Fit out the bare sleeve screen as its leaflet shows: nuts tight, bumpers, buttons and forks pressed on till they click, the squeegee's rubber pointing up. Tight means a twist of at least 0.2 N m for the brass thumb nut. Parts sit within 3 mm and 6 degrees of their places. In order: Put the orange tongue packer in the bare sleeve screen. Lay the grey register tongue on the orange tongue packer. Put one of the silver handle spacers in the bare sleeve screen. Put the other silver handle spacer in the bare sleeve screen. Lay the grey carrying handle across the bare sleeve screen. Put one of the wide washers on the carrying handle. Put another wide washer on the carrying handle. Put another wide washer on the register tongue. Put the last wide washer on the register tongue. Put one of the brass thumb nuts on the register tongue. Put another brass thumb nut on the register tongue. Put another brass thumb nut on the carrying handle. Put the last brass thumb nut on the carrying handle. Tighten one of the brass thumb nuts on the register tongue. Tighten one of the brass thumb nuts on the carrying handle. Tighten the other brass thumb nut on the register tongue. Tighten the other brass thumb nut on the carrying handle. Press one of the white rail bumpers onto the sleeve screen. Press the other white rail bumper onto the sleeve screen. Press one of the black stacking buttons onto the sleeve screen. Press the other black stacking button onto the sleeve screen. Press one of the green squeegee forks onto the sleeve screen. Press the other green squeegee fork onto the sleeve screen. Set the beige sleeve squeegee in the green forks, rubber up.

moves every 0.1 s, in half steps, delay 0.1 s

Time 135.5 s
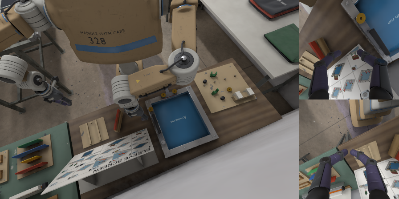C566 R378671325500600500599500484004t500489646i500510646e329588336 L469679305500600500592500461041t500529646i500471647e518597318

hold
hold
hold
hold
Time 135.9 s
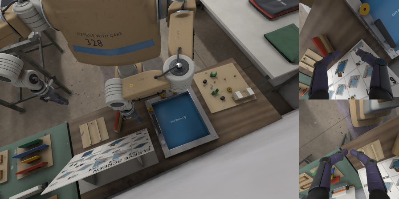C566 R377670326500600500598500482004t500489646i500510646e329588336 L469679305500600500591500460041t500529646i500471647e517598317

hold
hold
hold
L506498505
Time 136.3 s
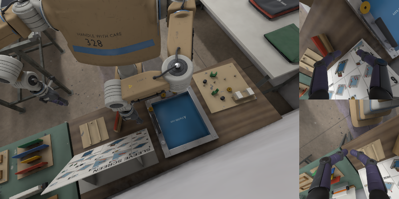C566 R377670325500600500598500482004t500489646i500510646e329588337 L468679304500600500592500460041t500529646i500471647e517597317

L522500509
L543502518500498500500
L569504527500496500500
L592506536500494500500
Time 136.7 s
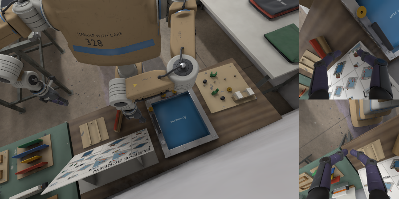C566 R377670325500600500598500482004t500489646i500510646e329588337 L474680307500600500592500461041t500529646i500471647e526598317

L603506540500492500500
L601506539502492501500
L602508542503490499500
L603508540501490498500
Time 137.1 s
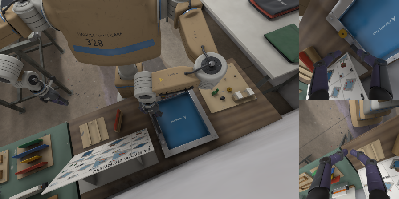C566 R377670326500600500598500482004t500489646i500510646e329588337 L496682315499600499594500466041t500529646i500471647e548600321

L603508540501490498500
L603508540502490501500
L600508541502488501500
L600506538501488498500
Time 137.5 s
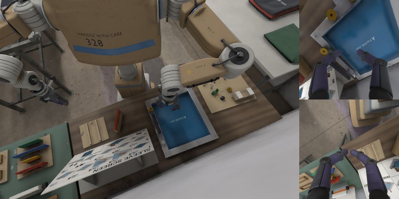C566 R377670326500600500598500482004t500489646i500510646e329588337 L518684323499600500596501474041t500529646i500471647e570601334

L601506539501488498500
R499498502 L600508538500488500500
L600508541500488500500
L600506541501488498500
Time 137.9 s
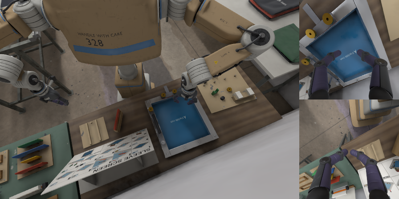C566 R377670325500600500598500482004t500489646i500510646e329589337 L540686331499600500598501483041t500529646i500471647e587599355

L599506540501488498500
L601506539500488500500
L600506538500490500500
L600506538498490499500
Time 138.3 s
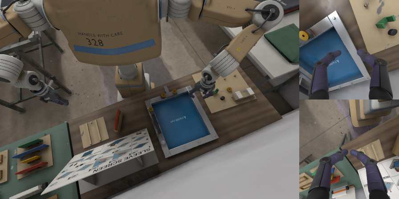C566 R377670325500600500598500482004t500489646i500510646e329589337 L562688339499600500600501492041t500529646i500471647e595595377

L595506538498490499500
L599508540501490498500
L599508540501490498500
L597506539498492499500
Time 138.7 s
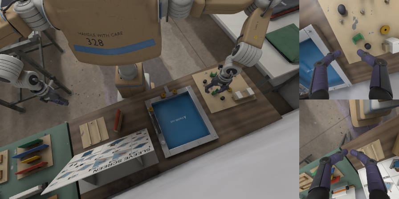C566 R377670326500600500598500482004t500489646i500510646e329589337 L581690347499600500600501498041t500529646i500471647e596591389

L597510539498492499500
L590516535498494499500
L573522529501494498500
L548526520
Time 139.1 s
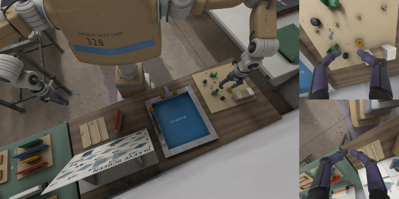C566 R377670326500600500598500482004t500489646i500510646e329589337 L604694355499600500600501504041t500529646i500471647e596588396

L521526511
L504522505
L496512503
L497502501
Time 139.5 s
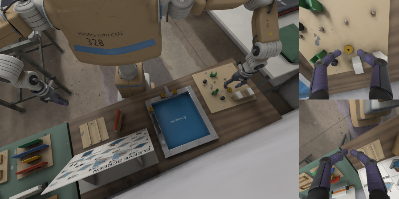C566 R377670325500600500598500482004t500489646i500510646e329589337 L609700357499600501600501505041t500529646i500471647e596590393

L497498501498500499500
hold
L499496502
hold
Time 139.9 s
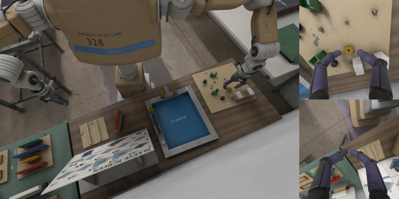C566 R377670326500600500598500482004t500489646i500510646e329589337 L609700357500600500600500505041t500529646i500471647e596590393

L497498501t500495500i500506500
L496508500
L494518499
L496520500t500496500i500506500
L497514501t500496500i500506500
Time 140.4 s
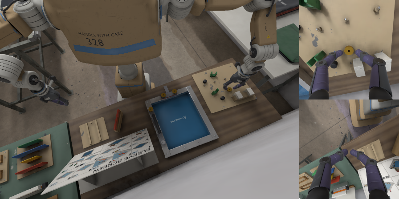C566 R377670325500600500598500482004t500489646i500510646e329589337 L608703356500600500600500505031t500524646i500477647e596592391

L496506503t500496500i500506500
Lt500496500i500506500
Lt500501500i500501499
Lt500496499i500507498
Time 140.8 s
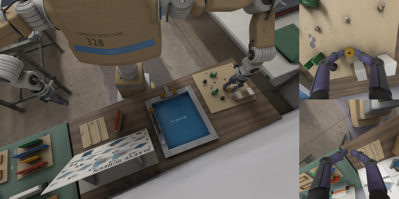C566 R377670325500600500598500482004t500489646i500510646e329589337 L608705356500600500600500505023t500521646i500482647e596592391

Lt500492497i500513495
L499494502t500489496i500517493
L499476502
L497454501t500489497
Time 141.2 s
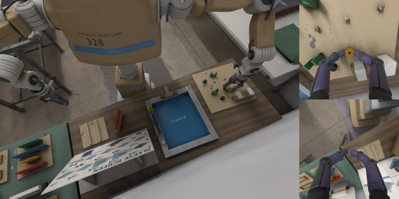C566 R377670325500600500598500482004t500489646i500510646e329589337 L608704357500600500600500505020t500520646i500483646e596591392

L491430495t500489496
L482416491500502500500
L463424476500504500500
L443444459502508501500
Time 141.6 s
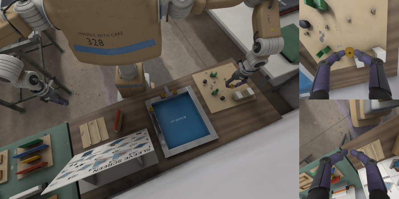C566 R377670326500600500598500482004t500489646i500510646e329589337 L606689355500600499600500504020t500520646i500484646e596586398

L428464447502510501500
L420482441502512501500
L419492440500512500500
L416496440499514502500
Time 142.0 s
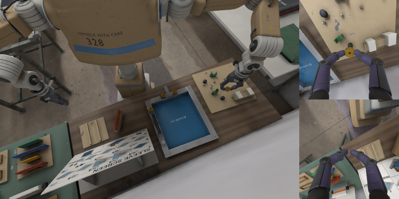C566 R377670325500600500598500482004t500489646i500510646e329589337 L590683343500600500600500496020t500520646i500484646e596590388

L413498441499514502500
L412496439500514500500
L414496440500516500500
L414498440500516500500
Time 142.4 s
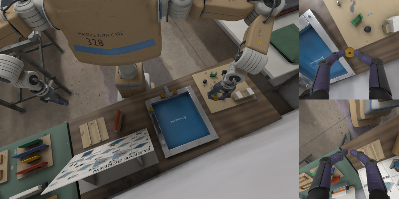C566 R377670325500600500598500482004t500489646i500510646e329588337 L572683329500600500599500486020t500520646i500484646e594597371

L412498439500516500500
L413496437500516500500
L414496440500516500500
L416496440500516500500
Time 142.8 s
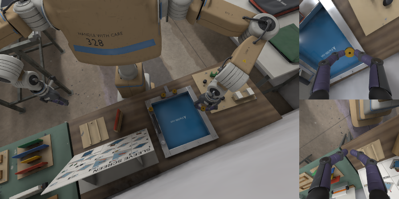C566 R377670325500600500598500482004t500489646i500510646e329588337 L553683315500600500597500474020t500520646i500484646e584601351

L414496440500516500500
L415496438500516500500
L416496440497514501500
L414496440497514501500
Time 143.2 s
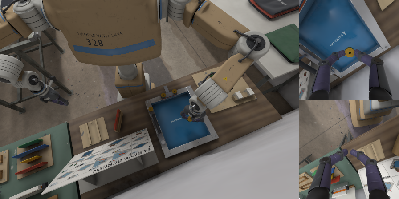C566 R377670325500600500598500482004t500489646i500510646e329588337 L535683301500600501593500463020t500520646i500484646e569601334

L416498440498514499500
L416500440498512499500
L421502443497510501500
L425508445499508502500
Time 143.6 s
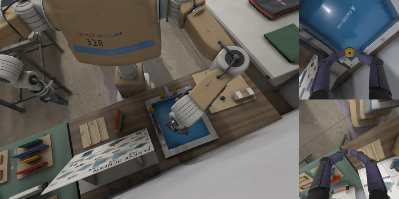C566 R377670325500600500598500482004t500489646i500510646e329588337 L517683288500600500589500454020t500520646i500484646e550601322

L443518459500506500500
L466526475498504499500
L483528489
L498524499
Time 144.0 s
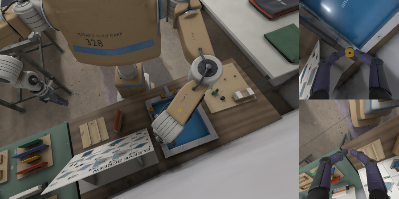C566 R377670325500600500598500482004t500489646i500510646e329588337 L505688279500600501587500450020t500520646i500484646e535602318

L504514505497500501500
hold
hold
hold
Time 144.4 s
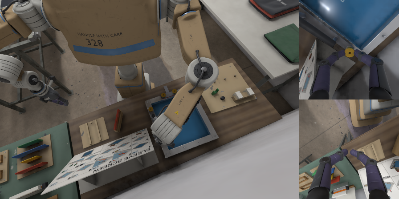C566 R377670325500600500598500482004t500489646i500510646e329588337 L505691279500600500587500450020t500520646i500484646e536604319

hold
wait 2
L501500503
L501504503
L501506503
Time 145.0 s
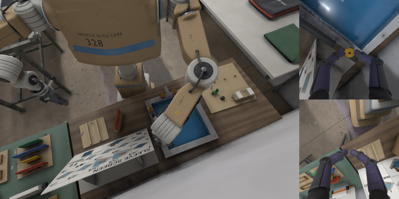C566 R377670325500600500598500482004t500489646i500510646e329588337 L505692279500600500587500450020t500520646i500484646e535604319

L501506503
L501508503
L502508505
L502508505
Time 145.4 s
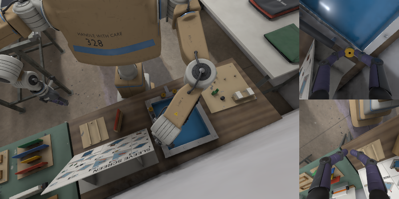C566 R377670325500600500598500482004t500489646i500510646e329588337 L505694279500600500587500450020t500520646i500484646e535605319

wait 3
Lt500493498i500511497
L503498504t500498499i500503499
L503496504t500502500i500499500
Lt500504500i500497500
L501492503t500507500i500492500
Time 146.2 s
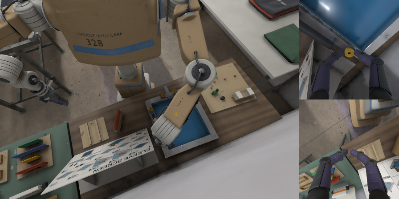C566 R377670325500600500598500482004t500489646i500510646e329588337 L505694279500600500587500450023t500521646i500482646e535606319

L501480503t500507500i500491500
L501466503t500503500i500493500
L503454504i500497500
L503452504
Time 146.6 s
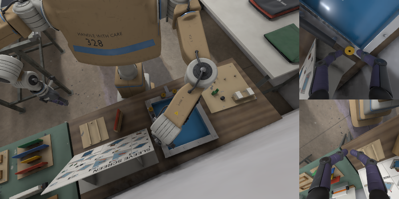C566 R377670325500600500598500482004t500489646i500510646e329588337 L505689279500600500587500450038t500527646i500474647e536602318

L502464505
L502478505
L503488504
hold
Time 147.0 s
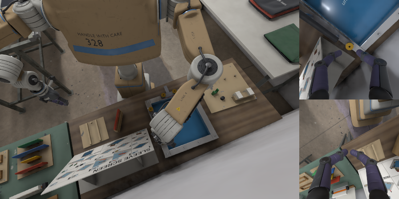C566 R377670325500600500598500482004t500489646i500510646e329588337 L505683279500600500587500450037t500527646i500473647e537599318

hold
hold
B500500504
B500500513
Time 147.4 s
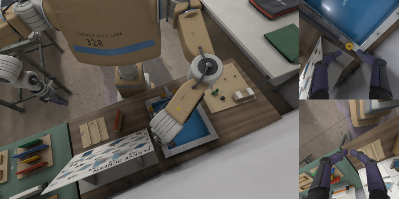C566 R377670325500600500598500483004t500489646i500510646e329588336 L505683279500600500587500451037t500527646i500473647e537599319

B500501525
B500502537
B500502548
B500502557
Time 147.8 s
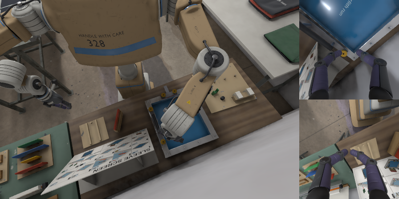C566 R385670317500600500600500493004t500489646i500510646e336588323 L518683285500600500592500460037t500527646i500473647e545599328

B500502564
B500502570
B500503574
B500503576
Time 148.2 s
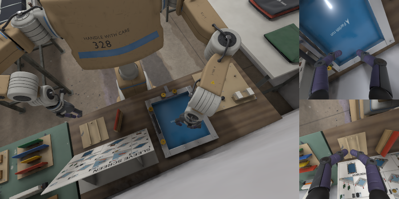C566 R403670305500600500599500514004t500489646i500510646e354588301 L540683301500600500598500480037t500527646i500473647e558599349

B500503576
B500503574
B500503570
B500502564
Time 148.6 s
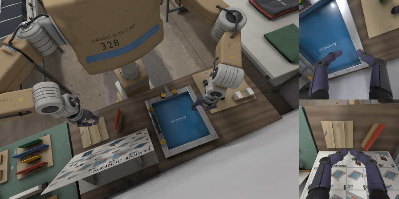C566 R426670296500600500593500536004t500489646i500510646e378588281 L559683323500600500600500502037t500527646i500473647e566599373

B500502556
B500502546
B500501535
B500501524
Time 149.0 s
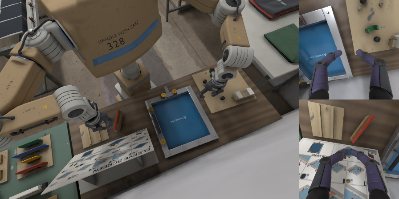C566 R441670293500600500587500549004t500489646i500510646e396588271 L569683339500600500599500517037t500527646i500473647e569599390

B500501512
hold
hold
R514502512500484500500 L478498507t500499500i500502500 B500500500
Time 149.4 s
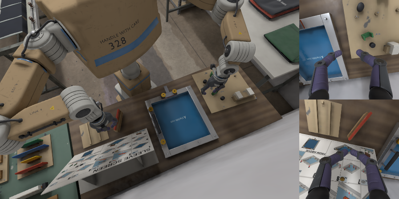C566 R443670293500600500586500551004t500489646i500510646e399588270 L570683342500600500598500519037t500527646i500473647e569599392

R534508526500464500500e555490495 L455502513t500489500i500512500e503496504
R552514538500438500500e586470500 L429506519500502500500e502486501
R563518544500416500500e606456508 L408508524t500489500i500512500e497486494
R559518542500406500500e599464513 L400510527500502500500t500499500i500503499e490484486
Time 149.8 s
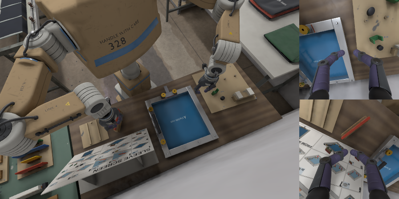C566 R451673299499600500563500577004t500489646i500510646e410586270 L559684344501600500598500518018t500517646i500483647e570598393

R556516540500400500500e589490519 L396510527t500495498i500508497e481480476
R554514539501396498500e576506519 L394510526501502503500t500499500i500502499e473480466
R552514538501396498500e566510521 L399512524501502503500t500495499i500507498e467492465
R551514536501398498500e562510523 L416512519t500493498i500510497e467496467
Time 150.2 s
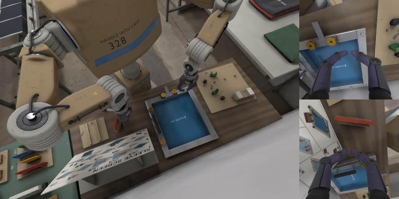C566 R465678308499600500483500599004t500489646i500510646e434582275 L534687350501600500599499517008t500513645i500489645e564594386

R551516536501400498500e561510525 L435512516502502501500t500498501i500501502e472500472
R553516537499400497500 L464514513t500499500i500500501e481506484
R554516539499398497500 L483514507t500502502i500495503
R556518540500402500500 L495508504
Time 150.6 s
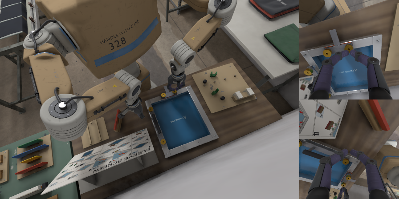C566 R475682314500600500426500568004t500489646i500510646e444584279 L525690352501600500599499516002t500510645i500492646e560595382

R556520540500408500500 Li500498501
R549518537499428497500
R542518533499446497500
R526518520501468498500
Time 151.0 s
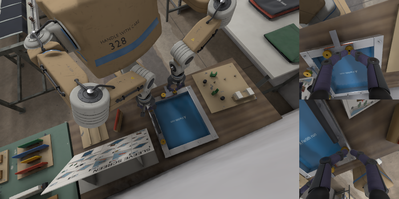C566 R487686322500600500401500512004t500489646i500510646e457587288 L525691352500600500599500516005t500511646i500490647e559596382

R511514508500486500500
R503508504
hold
R497498501
